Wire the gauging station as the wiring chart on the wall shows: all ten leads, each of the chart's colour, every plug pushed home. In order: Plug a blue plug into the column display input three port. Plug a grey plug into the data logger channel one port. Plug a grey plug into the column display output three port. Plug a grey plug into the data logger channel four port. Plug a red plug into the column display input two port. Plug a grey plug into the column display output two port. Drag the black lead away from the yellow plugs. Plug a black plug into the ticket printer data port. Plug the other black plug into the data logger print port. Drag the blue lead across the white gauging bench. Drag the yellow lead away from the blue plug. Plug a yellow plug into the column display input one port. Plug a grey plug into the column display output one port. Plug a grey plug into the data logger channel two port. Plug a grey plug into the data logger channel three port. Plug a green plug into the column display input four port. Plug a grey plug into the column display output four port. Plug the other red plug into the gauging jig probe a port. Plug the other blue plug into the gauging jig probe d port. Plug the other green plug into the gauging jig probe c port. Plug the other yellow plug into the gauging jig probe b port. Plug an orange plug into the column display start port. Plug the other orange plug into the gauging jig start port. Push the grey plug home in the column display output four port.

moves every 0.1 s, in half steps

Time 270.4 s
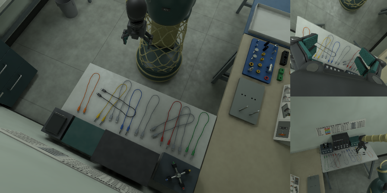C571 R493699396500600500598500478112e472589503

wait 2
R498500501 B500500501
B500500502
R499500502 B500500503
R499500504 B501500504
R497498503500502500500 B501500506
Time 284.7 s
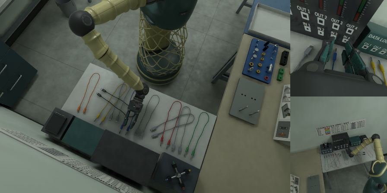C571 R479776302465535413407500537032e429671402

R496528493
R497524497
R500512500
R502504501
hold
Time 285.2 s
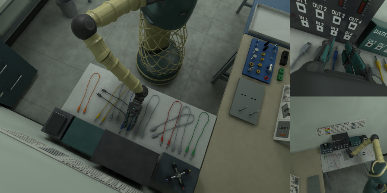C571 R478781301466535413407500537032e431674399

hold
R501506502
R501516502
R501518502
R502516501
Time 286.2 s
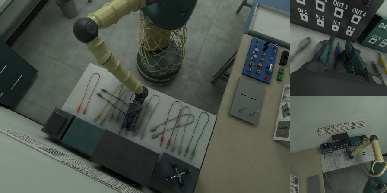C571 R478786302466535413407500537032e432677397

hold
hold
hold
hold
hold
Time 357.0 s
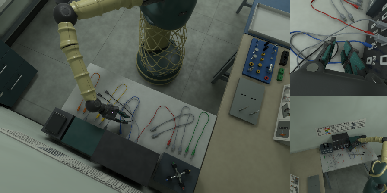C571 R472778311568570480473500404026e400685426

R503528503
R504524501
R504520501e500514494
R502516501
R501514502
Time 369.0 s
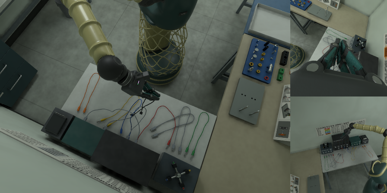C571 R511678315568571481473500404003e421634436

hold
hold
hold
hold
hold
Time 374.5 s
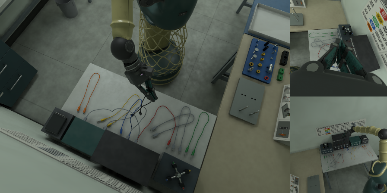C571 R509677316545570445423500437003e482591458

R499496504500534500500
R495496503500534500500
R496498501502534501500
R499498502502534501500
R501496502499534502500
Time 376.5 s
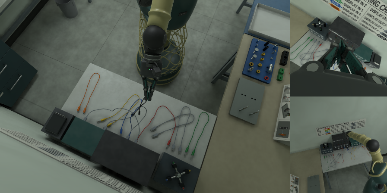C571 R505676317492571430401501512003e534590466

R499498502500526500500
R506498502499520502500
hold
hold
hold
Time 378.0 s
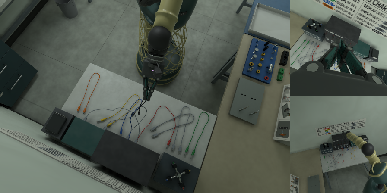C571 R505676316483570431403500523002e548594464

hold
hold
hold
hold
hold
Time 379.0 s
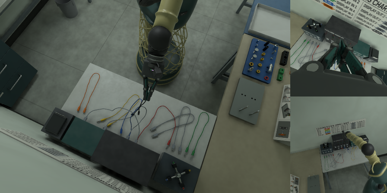C571 R505676316483570431403500523002e548594464

hold
hold
hold
hold
hold
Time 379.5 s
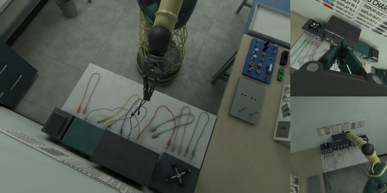C571 R505676316483570431403500523002e548594464

R488498507500498500500e496498501
R475496513500494500500e484492504
R466494517501492498500e470488508
R461496517501492498500
R462496516500490500500e448482511
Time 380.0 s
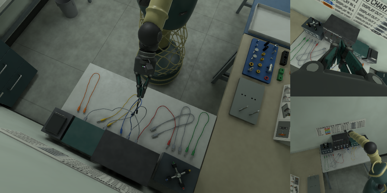C571 R497675320488571430402501518002e542592466

R461494517500490500500
R461494519502492501500
R461494519502492501500e457488512
R461496517500490500500
R461496517500490500500
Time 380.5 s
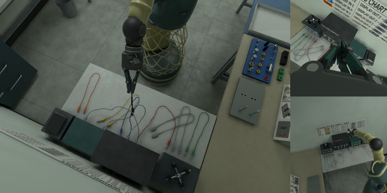C571 R487674324494571430400500509003e527587470

R459492519500492500500e449488516
R461492517500492500500e468492509
R468494515500492500500e484496504
R471496512500492500500e494500500
R474496511500494500500e498502499
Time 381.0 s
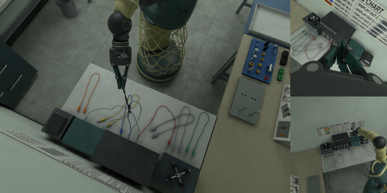C571 R477673328500571429400500501003e519585472

R476496511500494500500e498500499
R480496511
R483498509500496500500e496500499
hold
R498498501
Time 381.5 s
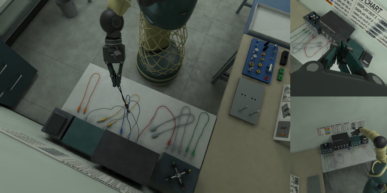C571 R472672330502571429400501498003e517585472

hold
hold
hold
hold
R502500501
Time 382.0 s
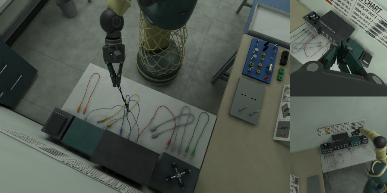C571 R472672330502571429400500498003e518585472

hold
hold
hold
hold
hold
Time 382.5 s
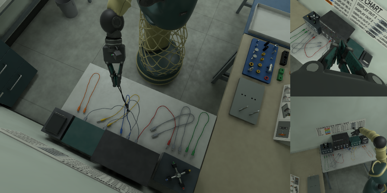C571 R472672330502571429400500498003e518585472

R509502513500492500500e510500503
R518506524500484500500e519500508
R524508532500478500500e522500509
R527508535500474500500e522502509
R528510538500474500500e522502509
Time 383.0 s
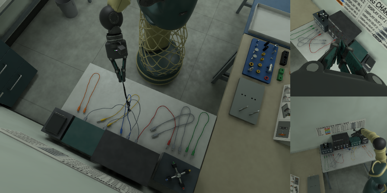C571 R478674337514571431402500480003e522586474

R528510538500474500500e519500508
R530508538502472501500e517500505
R528506538502472501500e515502505
R528510540501472498500e513502504
R528510538501474498500e510502503
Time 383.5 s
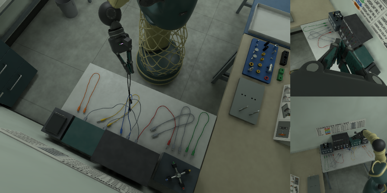C571 R485677347531571436410500457003e527586476

R528508540501474498500e510500503
R529508540502472501500e510500503
R528510538502474501500e506502502
R525510535500476500500e504502501
R523508534501476498500e502500501
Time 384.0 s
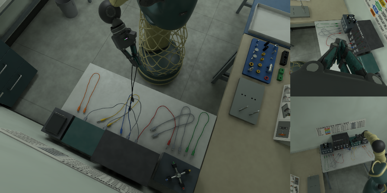C571 R492680357544571445422500437003e529586477

R520506531501478498500e502500499
R519506527502482501500
R516504522502486501500e502500501
R510500514500492500500
R505500506500496500500
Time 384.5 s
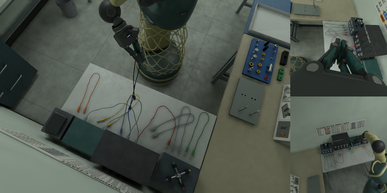C571 R496681363551571451431500428003e530586478

hold
hold
hold
hold
hold
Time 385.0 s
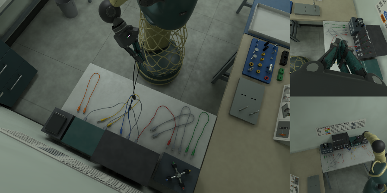C571 R496681363551571452431500428003e530586478

hold
hold
hold
hold
hold
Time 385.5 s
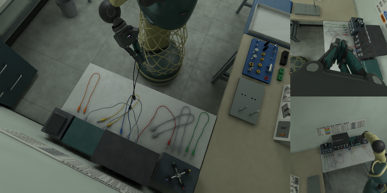C571 R496681363551571452431500428003e530586478

hold
R503512505500498500500e520508483
R503526509500494500500e531514466
R508538509500492500500e519512466
R507544511500492500500e516512463
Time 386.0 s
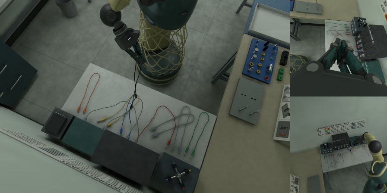C571 R497687364553571454434500425003e534588472

R506548514501492498500e522516456
R506548514500492500500
R507546511500490500500e492506472
R504546514500490500500
R504546514500492500500
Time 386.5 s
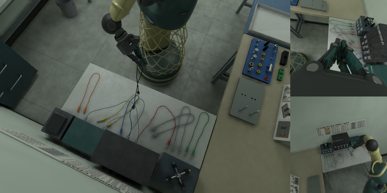C571 R498700368557571458441500420003e534590464

R508546515502492501500
R509546517502492501500
R509544517500492500500e489506474
R509544519500490500500e511514464
R510542522500490500500e528522456
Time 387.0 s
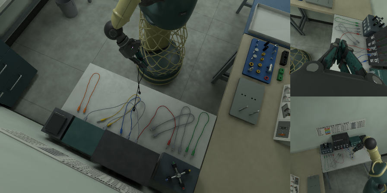C571 R500713372560571463447501415003e531592456

R512542522500492500500
R511542524500492500500e497510474
R509542526500490500500
R511542524500492500500
R512538522502492501500
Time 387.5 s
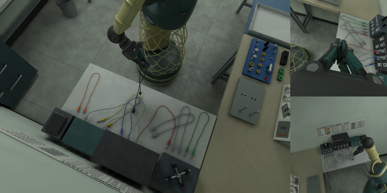C571 R503724378563570468454501411003e531595449

R512534522502492501500e492506479
R508530521500494500500
R507528517500494500500
R506524514500494500500
R507522512500496500500
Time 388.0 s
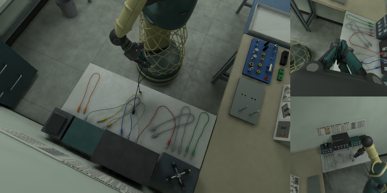C571 R505732383565571472459501409003e528596444

Re501506490
R501504502
hold
hold
hold
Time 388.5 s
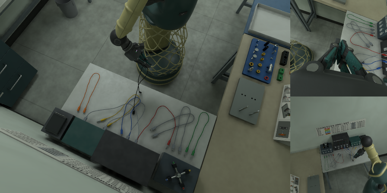C571 R505733384565571472460501409003e528597443

hold
hold
hold
hold
hold
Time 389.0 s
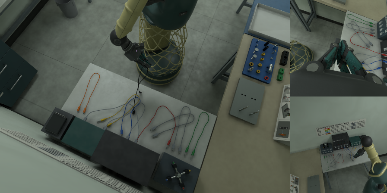C571 R505733384565571472460501409003e528597443

hold
R499500502
R490508505
R477516508
R464526508500502500500
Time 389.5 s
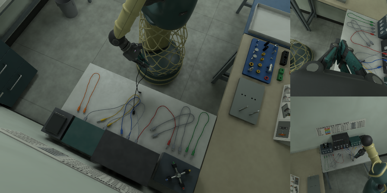C571 R502736385565570472459501409003e525598441

R457530510500504500500
R457532512499506502500e461514465
R457532512
R457534512501504502500
R455534511500504500500
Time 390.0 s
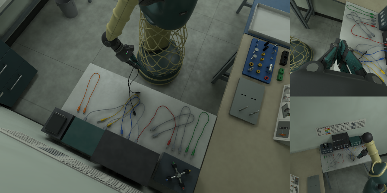C571 R490745388563571469456501410003e513601432

R455534511500504500500e451520468
R454534513500506500500
R457532510
R457532510500504500500
R458534508502506501500e457524470
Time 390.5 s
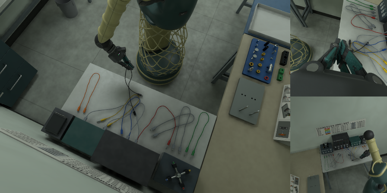C571 R478754390563570466452501412003e498606424

R458536508501508502500
R459536504499508502500
R458536502500506500500e450530472
R455536503500506500500
R458538502499508502500
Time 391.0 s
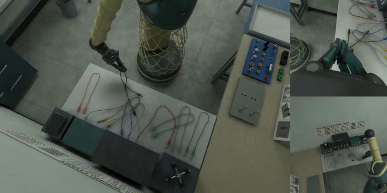C571 R466764391560571463446501416003e485614416

R460538502499508502500
R459536504500508500500e455532478
R459534504500508500500
R463532503500506500500
R466528502500506500500
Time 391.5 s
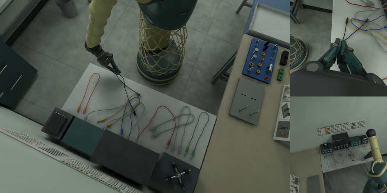C571 R455773392558570459441501419003e472622411

R470524503
R474522503499504502500
R477520501499504502500
R481516500500504500500
R485514502500504500500e488516490
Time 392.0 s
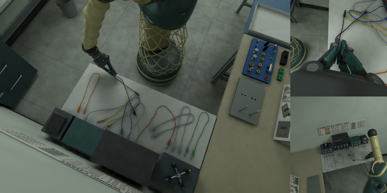C571 R448779392556570456438501421003e463627410

R491508501
R498502501
hold
hold
hold
hold
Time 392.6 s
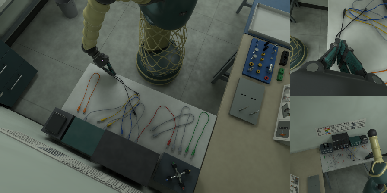C571 R447780392556571456438500422003e463629409

hold
R495486494502502501500
R487474488502504501500
R484464485500504500500
R481460482498506501500
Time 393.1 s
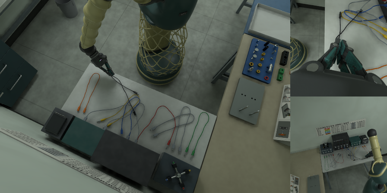C571 R445774389554571455436501424003e465626410

R479458481500506500500
R479458481500506500500
R479460481500506500500e522480509
R481460482500506500500
R481460480500506500500
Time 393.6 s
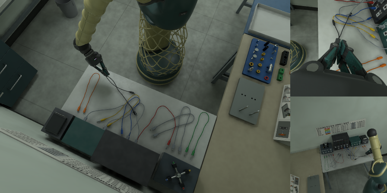C571 R439763384552571452431501427003e471620414

R481460482499506502500
R479458481499506502500
R479456481500506500500e520484510
R479458481500506500500
R481460482498508499500
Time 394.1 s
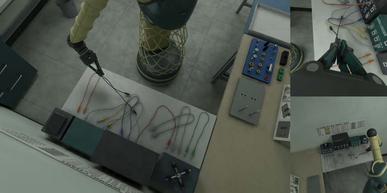C571 R433752378548571449427500431003e476615417

R479458479498506499500e516488509
R477458480500506500500
R476460482500506500500
R476460482500506500500
R473462485500506500500
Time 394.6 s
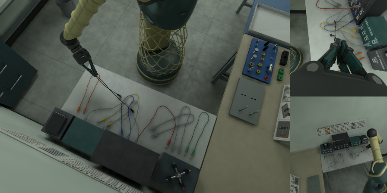C571 R426741373546571447424501436003e480612420

R471462485499506502500e508494507
R471462485499506502500
R471462485500506500500
R471462485498506499500
R471462485498506499500e505496504
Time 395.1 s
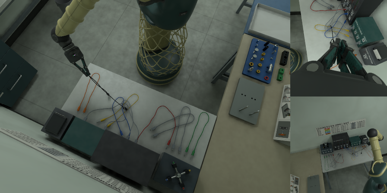C571 R418731369542571444420500440003e481610422

R473460485500506500500
R474460484500506500500
R471460485500506500500
R472462489500506500500
R476466489499506502500e504496501
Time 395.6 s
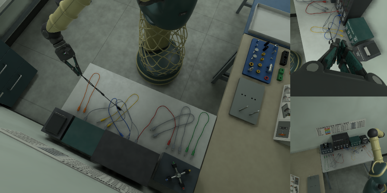C571 R410721365539571442417501444003e482609424

R479470487498506501500
R480472490
R481476492500504500500
R483478493500504500500
R490482493
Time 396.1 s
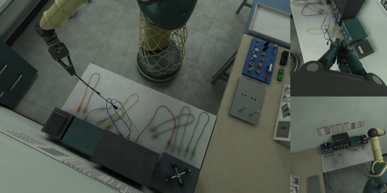C571 R405715362537571440415500447003e481608424

R495488496500502500500e504504495
R498496499
hold
hold
hold
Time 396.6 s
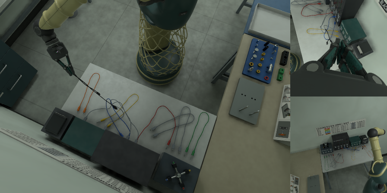C571 R405714362537571440415500448003e482609423

hold
hold
hold
hold
hold
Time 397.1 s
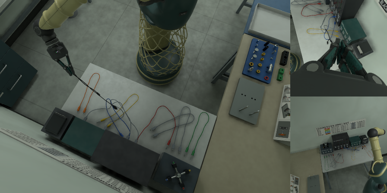C571 R405714362537571440415500448003e482609423

hold
hold
hold
hold
hold
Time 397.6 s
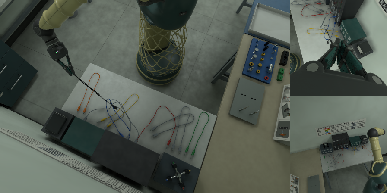C571 R405714362537571440415500448003e482609423

hold
hold
hold
hold
hold
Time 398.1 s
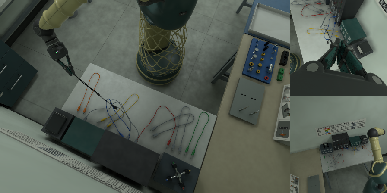C571 R405714362537571440415500448003e482609423

hold
hold
hold
hold
hold
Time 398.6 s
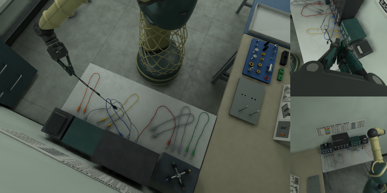C571 R405714362537571440415500448003e482609423

hold
hold
hold
hold
hold
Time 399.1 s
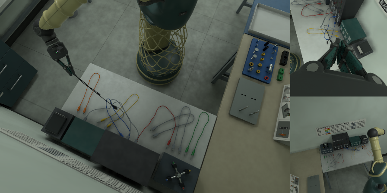C571 R405714362537571440415500448003e482609423

hold
hold
hold
hold
hold
